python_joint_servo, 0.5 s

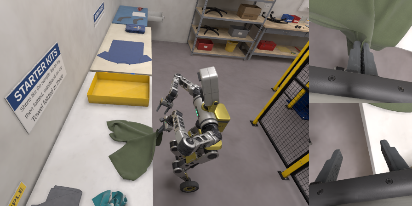R joints 71 66 -69 144 -111 80 166, 352 -167 914, 39 22 -89, 92 -2 39, 70. L joints 115 33 -103 131 -101 80 -78, 387 84 964, 47 -1 -88, 5 -100 3, 3. Torso joints 345. Base. Camera 573 882 2010, -10 -72 -68, -99 4 11
right.servo_j([1.243, 1.143, -1.212, 2.508, -1.943, 1.397, 2.891])
right.gripper.move(0.070)
left.servo_j([2.004, 0.579, -1.794, 2.282, -1.771, 1.402, -1.359])
left.gripper.move(0.003)
torso.move(0.345)
base.move(0.000, 0.000, 0.000)

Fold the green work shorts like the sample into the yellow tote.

left.servo_j([1.948, 0.350, -1.805, 2.140, -1.772, 1.373, -1.608])
left.gripper.move(0.001)
